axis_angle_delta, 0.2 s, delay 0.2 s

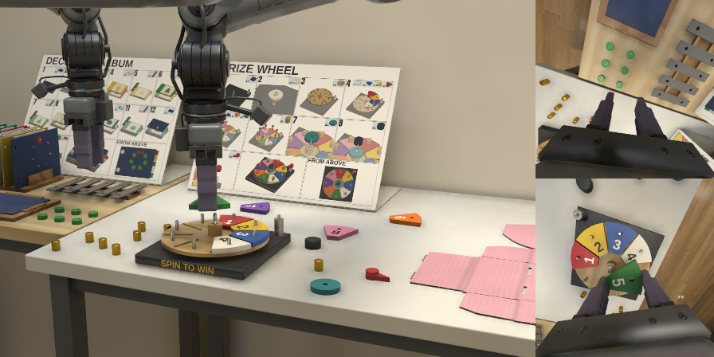R 238 -4 104, 0 0 -100, -89 -46 0, 57. L 379 321 109, 0 0 -100, 99 17 0, 38. Base. Camera -765 -542 421, 89 39 -24, 40 -92 -1

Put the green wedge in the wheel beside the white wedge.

right position: -2.8 0.8 -3.4; rotation: 0.00 0.01 -1.00 26.9; gripper: 4.7
left position: 0.0 0.0 0.0; rotation: 0.59 -0.45 -0.67 0.2
base: 0.0 0.0 0.0
